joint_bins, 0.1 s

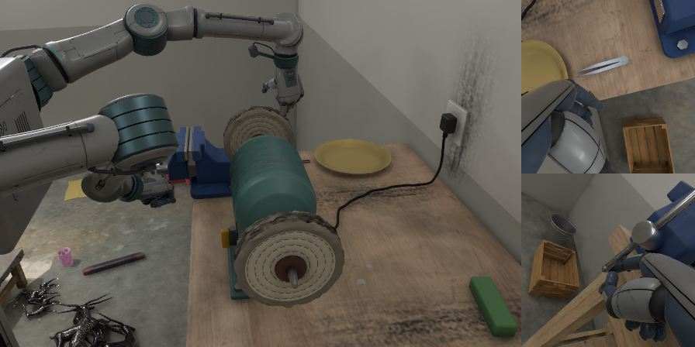R joints 98 -12 56 113 -139 -66 128, 296 233 837, 15 15 -98, 60 77 21, 0, tips 33 78 95, 29 110 116, 5 29 74, -8 26 68, -19 29 65. L joints 111 32 37 38 -22 -98 -42, 617 451 1004, -26 62 -74, -31 67 67, 65, tips 15 10 122, 16 -103 119, 6 -36 87, -8 -32 78, -19 -32 71. Torso joints 830. Camera 451 -680 1444, 9 86 -50, 99 -12 -3

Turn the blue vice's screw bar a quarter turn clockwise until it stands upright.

128 128 128 128 128 128 128 0 128 128 128 128 128 128 128 128 128 128 128 128 128 128 128 128 128 128 128 128 128 128 178 128 128 128 128 128 128 128 128 128 128 128 128 128 128 128 128
